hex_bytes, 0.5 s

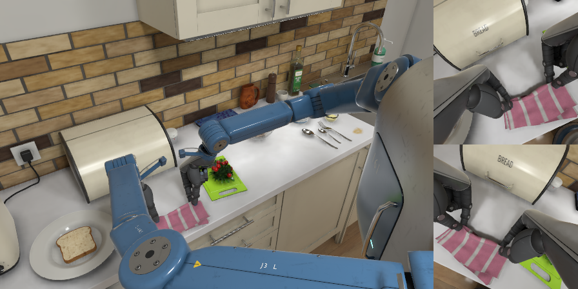R -101 823 827, 0 91 -41, -53 35 77, 0, tips 21 53 177, 24 72 178, 9 64 89, -14 61 79, -31 60 72. L -228 823 742, 36 92 -16, 53 -35 -78, 0, tips 23 -57 176, 24 -77 178, 9 -64 89, -14 -61 79, -31 -59 72. Camera 1765, -1 58 82, 100 2 0

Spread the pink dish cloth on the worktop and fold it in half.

8138DC7B0800800800FFF80080080080080080080080080080080080080080080081371D7B8800800800FFF800800800800800800800800800800800800800800800
